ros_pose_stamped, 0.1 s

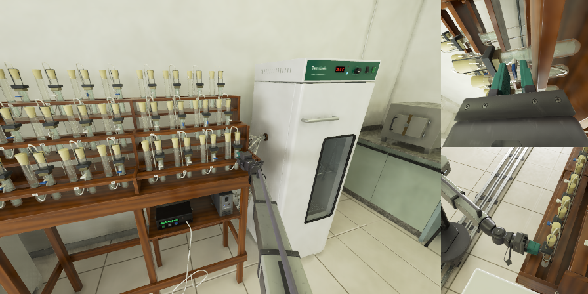R 930 -289 1227, 100 0 0, 0 0 -100, 22. Base. Head -19 22. Camera 43 140 1676, 88 -30 -37, -32 -95 0
pose: {position: {x: 0.9303, y: -0.2895, z: 1.2273}, orientation: {x: -0.500, y: 0.500, z: -0.498, w: 0.502}}
gripper: {position: 0.0220}
base: {forward: 0.0000, left: 0.0000, turn_left: 0.000}
head: {pan: -0.329, tilt: 0.382}

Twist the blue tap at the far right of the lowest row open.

pose: {position: {x: 0.9303, y: -0.2910, z: 1.2273}, orientation: {x: -0.500, y: 0.500, z: -0.498, w: 0.502}}
gripper: {position: 0.0160}
base: {forward: 0.0000, left: 0.0003, turn_left: 0.000}
